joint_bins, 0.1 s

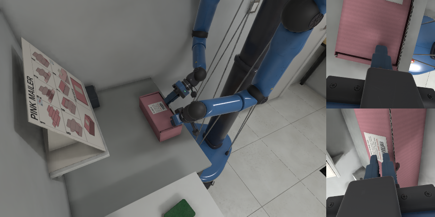R joints -58 -24 109 -52 -60 164, 365 -45 112, 82 2 -58, -58 -1 -82, 10. L joints -4 -10 107 28 -89 -82, 398 89 100, 10 -47 -87, -99 -6 -8, 0. Torso joints 789. Base. Camera 772 572 875, -35 -56 -75, -89 45 8

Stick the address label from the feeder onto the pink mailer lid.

134 129 138 147 119 109 28 128 128 128 128 128 128 1 128 128 128 128
